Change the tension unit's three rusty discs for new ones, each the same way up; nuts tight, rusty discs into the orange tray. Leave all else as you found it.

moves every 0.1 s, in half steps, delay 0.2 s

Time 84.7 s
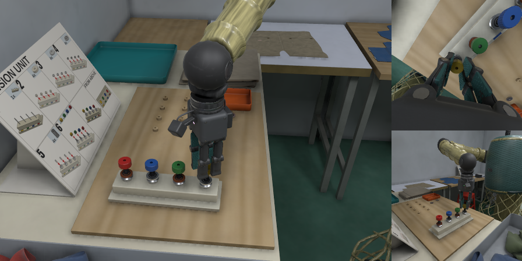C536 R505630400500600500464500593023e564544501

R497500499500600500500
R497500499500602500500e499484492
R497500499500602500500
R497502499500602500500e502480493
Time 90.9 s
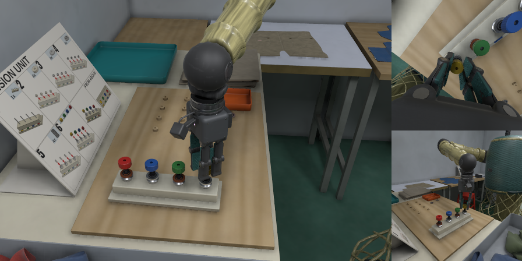C536 R504631400500600500458500591024e564545501

R500498500500600500500
R500498500500602500500e499482492
R500498500500602500500
R500498500500602500500e502478493
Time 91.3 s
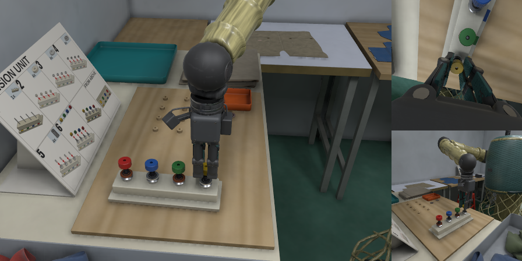C536 R505631400500600500519500598024e564541500

R500498500500602500500e502480493
R499498498500604500500e501480491
R499498498500606500500
R499498498500606500500e502472487
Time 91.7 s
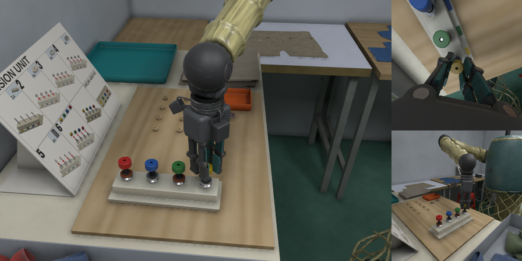C536 R505631400500600500582500557024e565537498

R499498498500606500500e503474489
R499498498500608500500e501474485
R499498498500608500500
R497498499500606500500e502470480
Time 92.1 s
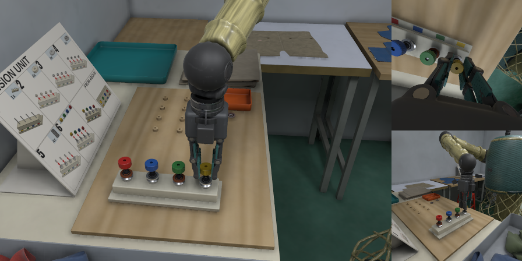C536 R505631400500600500598500481023e565532496

R497500499500606500500
R497500499500606500500e503468478
R497500499500608500500e505466477
R497500499500606500500e506464473
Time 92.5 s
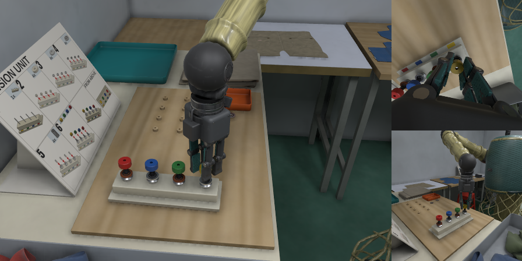C536 R505631400500600500555500417023e566525492

R499498498500606500500e505464471
R499498498500608500500
R499498498500610500500e509456463
R499498498500612500500e508460461
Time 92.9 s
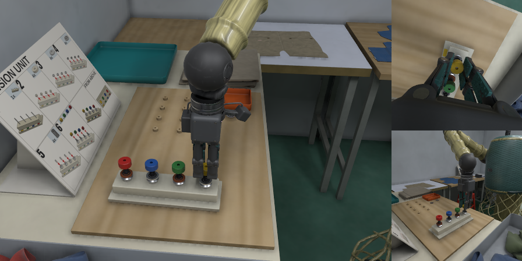C536 R505631400500600500479500402023e567517487

R499498498500612500500
R499498498500610500500e513454449
R499498498502610499500e513458449
R497498499502580499500
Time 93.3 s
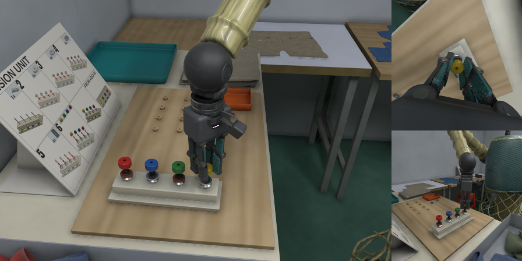C536 R505631400500600499413500450023e569508478

R497498499502534499500
hold
hold
R500500500500500500500
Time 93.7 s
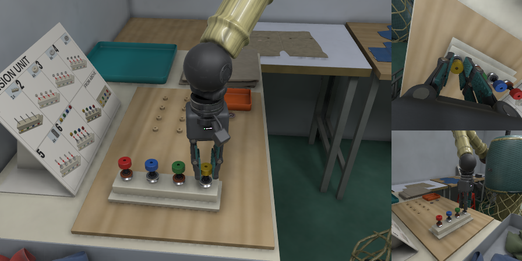C536 R505631400500600500400500494023e571502470

hold
hold
hold
R500500500500500500500
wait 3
R500500500500484500515
R500498500500464500512
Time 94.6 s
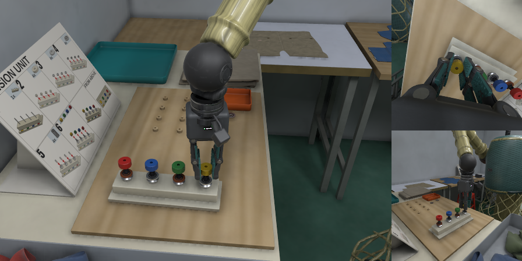C536 R505631400500600500400500495023e571501470

R500500500500432500500e491528537
R500500500500404500500
R501502502500390500500e487546551
R502500499500390500500
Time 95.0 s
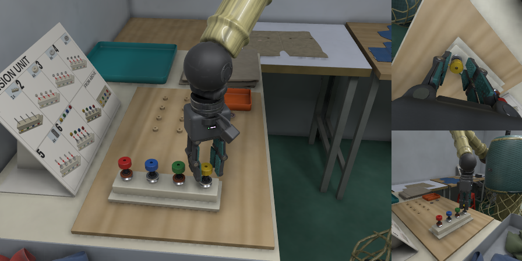C536 R505631400500600500409500458035e570504474

R502500499500388500500e488548542
R499500498500388500500
R500502500500392500500e492544534
R500500500500394500500
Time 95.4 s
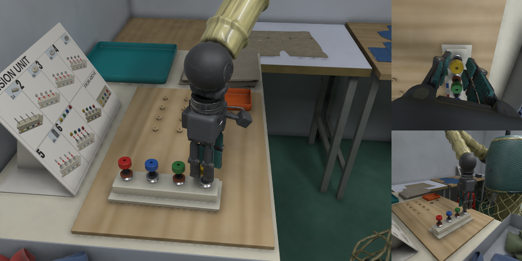C536 R505631400500600500470500405035e568514484

R502500499500394500500e494538527
R500498500500394500500e494540525
R500500500500394500500
R500502500500394500500e495534518
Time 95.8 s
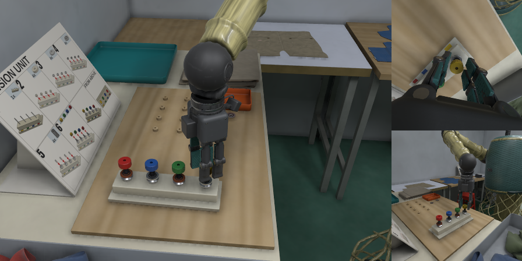C536 R505631400500600500548500412035e566522491

R501500497500394500500e495534518
R500500500500394500500e497530518
R500500500500394500500e496530514
R500502500500394500500
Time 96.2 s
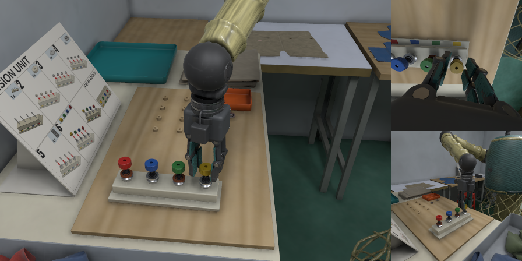C536 R505631400500600500596500473035e565530495

R500502500500394500500e497528511
R500500500500394500500e497530509
R500498500500394500500
R500498500500396500500e498522507
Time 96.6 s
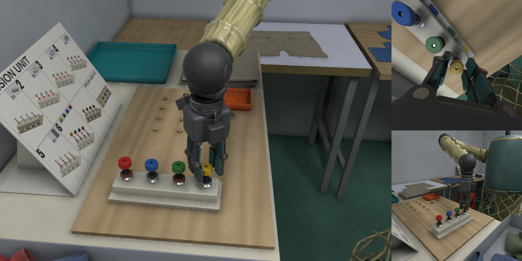C536 R505631400500600500587500549035e565536498

R501498497500398500500
R499500498500398500500e498524507
R500500500498400501500
R500502500498400501500e501518510
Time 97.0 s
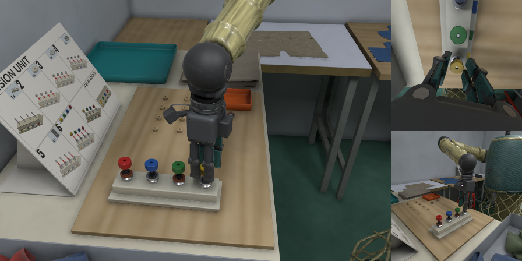C536 R504630400500600500527499596035e564540499

R500500500500402500482e500518506
hold
R500500500500500500500
R500500500501550502500e502490499
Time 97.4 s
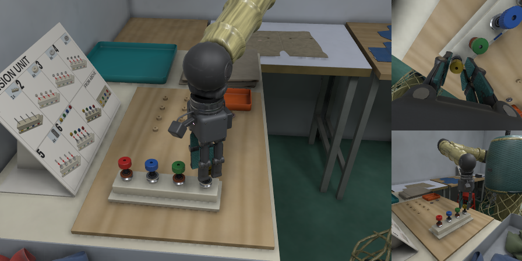C536 R505631400500600500458500591024e564545501

R500500500500584500500
R500500500500598500500e500484494
R500500500500600500500e501484496
R500500500500602500500e499482492
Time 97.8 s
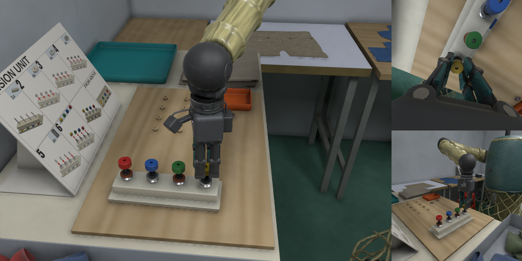C536 R505631400500600500499500600023e564543500

R500500500500602500500e502478493
R500500500500602500500e502478493
R500500500502604499500e501478489
R500500500502606499500
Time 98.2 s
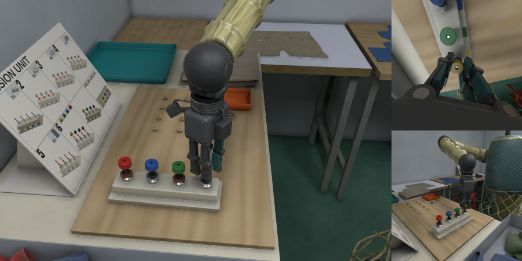C536 R505631400500600500568500573023e565539499

R500500500500606500500e503472489
R500500500500606500500e503476491
R500500500500608500500e502476487
R500502500500608500500
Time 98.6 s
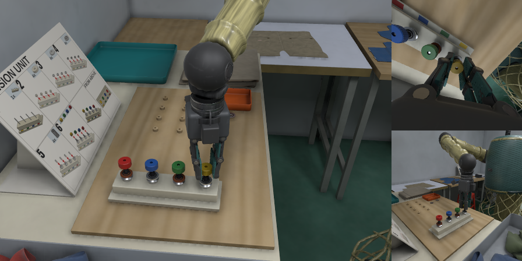C536 R505631400500600500600500503023e565534497

R500502500500606500500e503470482
R500502500500606500500
R500502500499606498500e501472479
R500502500499606498500e502474480
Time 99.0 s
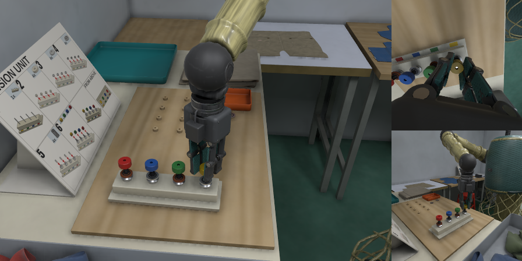C536 R505631400500600500572500431023e566527494

R500502500500606500500e505466477
R500502500500606500500e506464473
R500502500500608500500e505466471
R500502500500610500500
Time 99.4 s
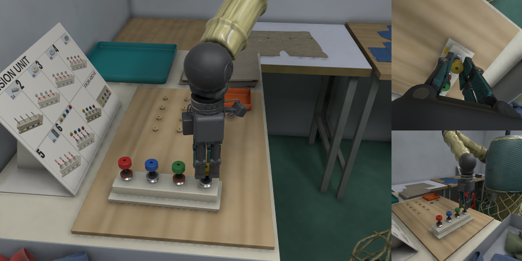C536 R505631400500600500501500400023e566520489

R500502500500610500500e508456461
R500502500500612500500
R500502500500612500500e510458455
R500502500502610499500
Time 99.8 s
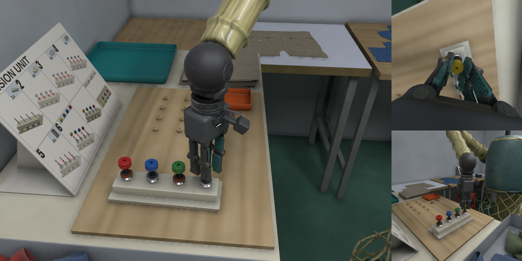C536 R505631400500600500427500432023e568511482

R500502500502584499500e510470461
R500502500502538499500
hold
R500502500500500500500
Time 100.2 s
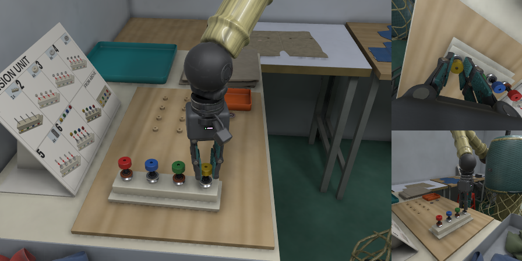C536 R505631400500600500400500493023e571503473

hold
R500502500500498500515
R500502500500490500513
R500500500500476500500
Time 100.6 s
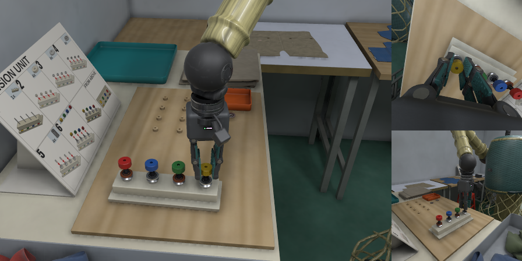C536 R505631400500600500400500494023e571503472

R502498499500448500500
R502500499500414500500e488536540
R499500498500394500500
R498500501500390500500e488546546
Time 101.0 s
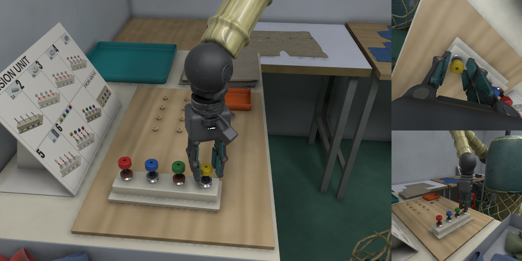C536 R505631400500600500406500466036e570504474

R500500500500390500500e489548544
R502500499500392500500e491544537
R500500500500392500500e494540532
R500500500500394500500e495536529
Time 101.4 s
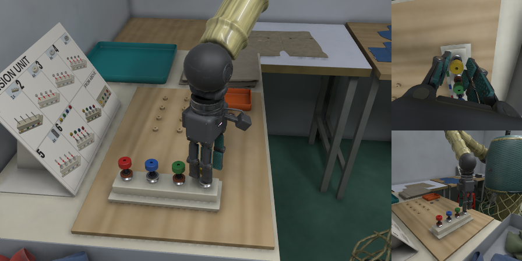C536 R505631400500600500461500408036e567514484

R500500500500394500500e494538525
R500500500500394500500e495536525
R500500500500396500500e496532520
R502500499500396500500e495532518
